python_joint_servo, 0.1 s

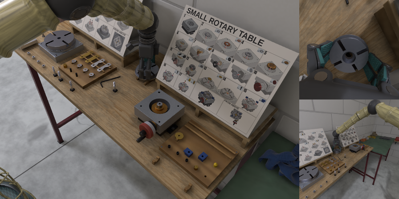R joints 118 27 24 78 -44 -52 79, 881 -333 890, 0 0 -100, 86 51 0, 96. Torso joints 654. Base. Camera 181 -946 1650, 53 45 -71, 65 -76 0
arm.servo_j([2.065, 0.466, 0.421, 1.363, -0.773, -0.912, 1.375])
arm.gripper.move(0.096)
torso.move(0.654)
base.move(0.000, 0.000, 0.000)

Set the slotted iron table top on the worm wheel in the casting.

arm.servo_j([2.074, 0.466, 0.421, 1.366, -0.771, -0.917, 1.375])
arm.gripper.move(0.087)
